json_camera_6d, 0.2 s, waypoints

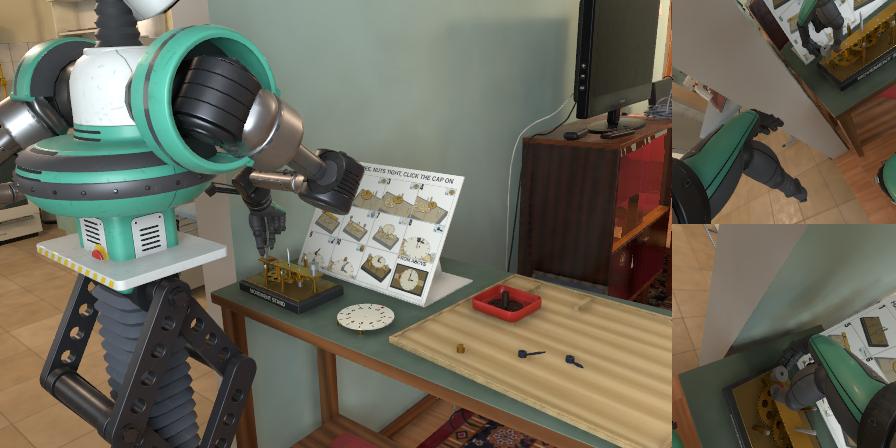R -173 56 1466, 7 96 29, 15 -29 94, 32, tips 15 24 124, 24 71 125, 6 71 125, -10 40 61, -21 39 54. L -432 49 1455, 5 95 29, -68 24 -69, 96, tips 15 12 123, 21 -106 124, 4 -106 125, -13 -107 122, -28 -104 102. Base. Camera 1390, -5 -96 -29
{"right": {"position": [-0.173, 0.056, 1.466], "rotation": [-0.987, 0.020, 0.160, 0.147, -0.293, 0.945], "gripper": 0.032, "thumb": [0.015, 0.024, 0.124], "index": [0.024, 0.071, 0.125], "middle": [0.006, 0.071, 0.125], "ring": [-0.010, 0.040, 0.061], "little": [-0.021, 0.039, 0.054]}, "left": {"position": [-0.432, 0.049, 1.455], "rotation": [0.733, 0.168, -0.660, -0.679, 0.245, -0.692], "gripper": 0.096, "thumb": [0.015, 0.012, 0.123], "index": [0.021, -0.106, 0.124], "middle": [0.004, -0.106, 0.125], "ring": [-0.013, -0.107, 0.122], "little": [-0.028, -0.104, 0.102]}, "base": [0.000, 0.000, 0.000]}

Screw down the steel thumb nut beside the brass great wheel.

{"right": {"position": [-0.173, 0.055, 1.466], "rotation": [-0.985, 0.103, -0.137, -0.160, -0.274, 0.948], "gripper": 0.034, "thumb": [0.016, 0.023, 0.124], "index": [0.024, 0.072, 0.125], "middle": [0.006, 0.072, 0.125], "ring": [-0.010, 0.040, 0.062], "little": [-0.021, 0.039, 0.057]}, "left": {"position": [-0.431, 0.049, 1.455], "rotation": [0.732, 0.164, -0.661, -0.680, 0.245, -0.691], "gripper": 0.096, "thumb": [0.015, 0.012, 0.123], "index": [0.021, -0.106, 0.124], "middle": [0.004, -0.106, 0.125], "ring": [-0.013, -0.107, 0.122], "little": [-0.028, -0.104, 0.102]}, "base": [0.000, 0.000, 0.000]}
